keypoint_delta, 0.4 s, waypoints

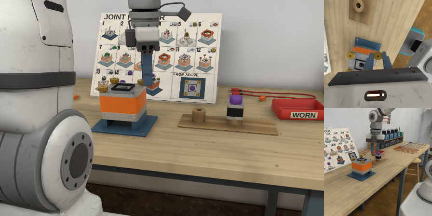R -37 190 701, 0 100 0, 14 0 -99, 23. Base. Camera 334, 0 35 94, 100 1 0

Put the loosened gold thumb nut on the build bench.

R525507484517500491481500504
